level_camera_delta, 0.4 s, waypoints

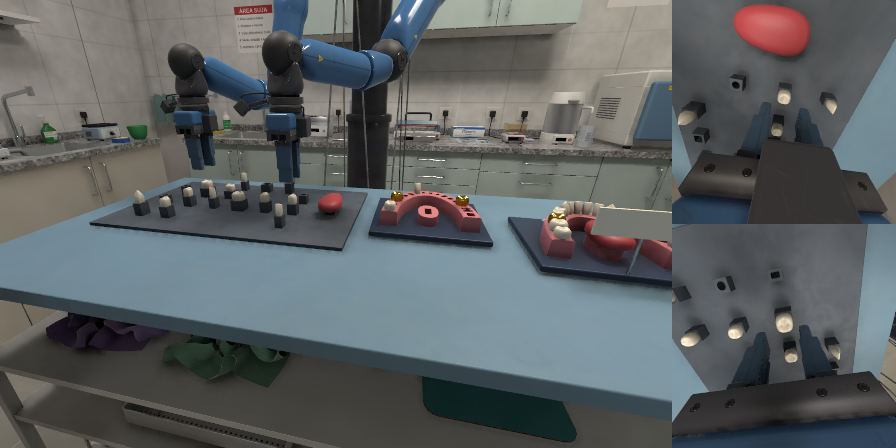R -331 155 777, 0 100 0, 22 0 98, 38. L -98 154 647, 0 100 0, -22 0 -98, 33. Base. Camera 1151, 0 38 92, 100 0 0

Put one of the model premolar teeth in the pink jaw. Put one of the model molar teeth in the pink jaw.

R500549501499500501500 L501549499500501500500 B500500500
